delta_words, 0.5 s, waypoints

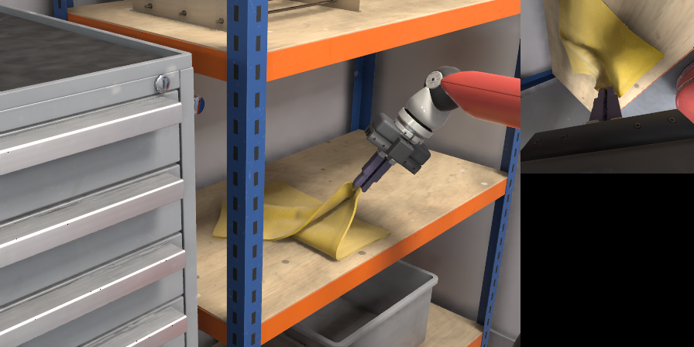R 196 528 1235, -59 81 2, 81 59 -1, 3. Camera 1173, 1 38 92, 100 -2 0

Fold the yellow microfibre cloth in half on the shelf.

R right 33 down 64 away 28 tipnear 14 tipright 7 open 2
